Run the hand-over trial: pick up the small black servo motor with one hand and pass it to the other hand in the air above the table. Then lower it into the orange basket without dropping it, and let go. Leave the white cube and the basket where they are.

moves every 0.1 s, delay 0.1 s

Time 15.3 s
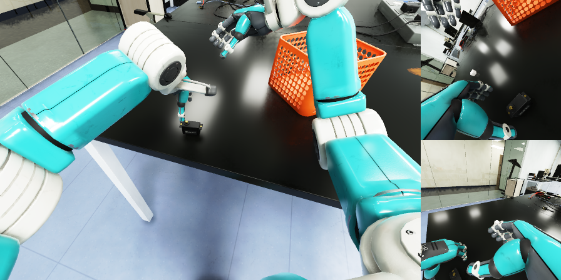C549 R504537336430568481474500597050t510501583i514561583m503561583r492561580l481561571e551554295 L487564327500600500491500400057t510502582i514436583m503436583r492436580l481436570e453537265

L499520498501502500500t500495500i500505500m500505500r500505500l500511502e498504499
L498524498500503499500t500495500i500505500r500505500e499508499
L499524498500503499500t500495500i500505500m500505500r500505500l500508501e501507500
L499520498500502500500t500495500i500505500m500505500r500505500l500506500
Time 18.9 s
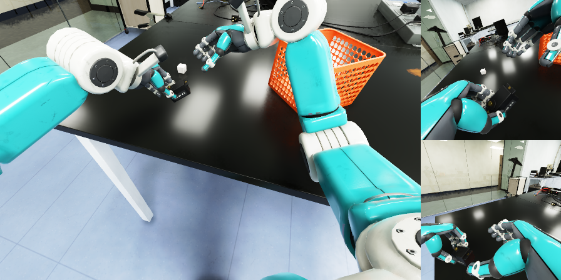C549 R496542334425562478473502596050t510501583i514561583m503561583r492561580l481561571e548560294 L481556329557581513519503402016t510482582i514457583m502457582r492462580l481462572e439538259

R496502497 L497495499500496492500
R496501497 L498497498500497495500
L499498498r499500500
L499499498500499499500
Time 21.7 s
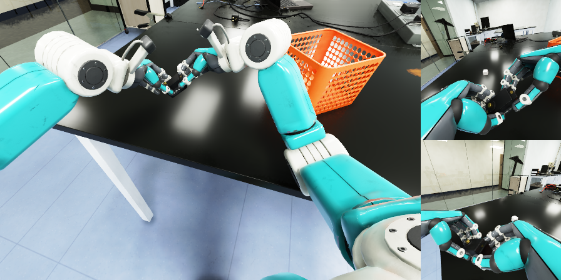C549 R486550331424561478473502596017t510511584i513538581m502539582r492536580l482556572e543565291 L480553330566573518526500403016t507483582i514458583m502457583r491461580l481462572e438539258

Rt501517494i499482495m501485498r500492500l500498500
Ri498481494m501485497l500498500
R499500497500499499500 Lt506480493i499508497
Rt501519495i498484493l500498500 Lt507479493m500503499r501502499
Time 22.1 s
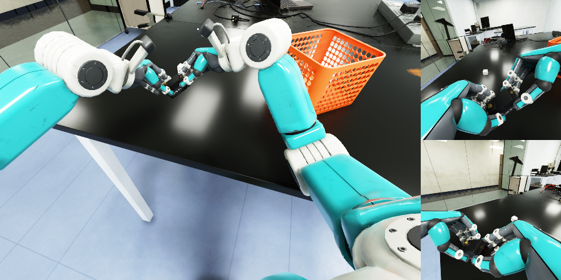C549 R486550332424562478474502596015t510510582i514535583m502535585r492529581l482554572e543565292 L480553329566573518526500403016t508484582i514460582m502458582r491462580l481462572e438539258

Ri498487494m502490495
Li500505498
Rm502489494r500501500l500498500 Lr500500501
Rt501511498i499492497m500493497l500499500
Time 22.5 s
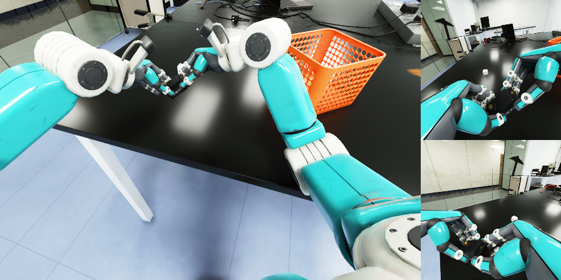C549 R486550332425562478473502596015t510510582i515534583m503535585r492529581l482552572e543565292 L480553329566573517526500403016t508485582i513460582m502458582r492463579l481462572e437539258

Rt500501500i499499499m499498499r500500501l500501500 Lt507478493i500506498
Rt500498500i499501500m499501500r500502500l500503500 Lr500503499
Rt500496500i499503500m500503500r500504500l500505500
Rt500492499i499510499m500510498r500511499l500507500
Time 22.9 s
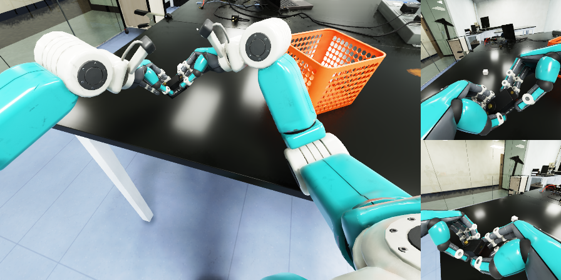C549 R486550332425562478473502596019t510508582i515537584m502537586r492530581l482553572e543565292 L480553329566573518526500403016t508484582i513459582m502458582r492463580l481462572e437539258

Rt500490499i499518498m500520496r500524500l500512497 Lr500501500
Rt500497499i499522496m501519495l500507498 Lt506479492i500508497
Rt499504500i498518496r500514500l500501500 Lt503481493i500511496m501504499
R500499498i500504500m501503500r500506499l500495502 Lt500483494i500513496m501505499
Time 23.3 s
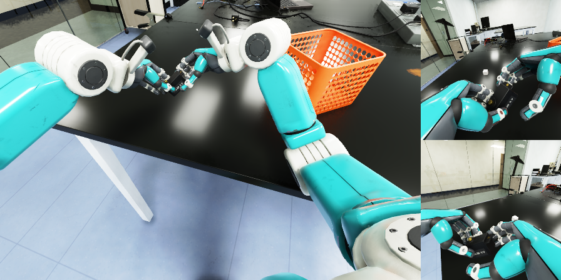C549 R486550331425562477473503596046t510501582i514557581m502556582r492552581l482564570e543565292 L480553330566573518526500403015t514481582i513455583m502457583r492464580l481462572e438539258

Ri500496502m500498502l500494502 Lt498484494i500514495
Rm500496502l500496501
Rt500501500
Rl500499500
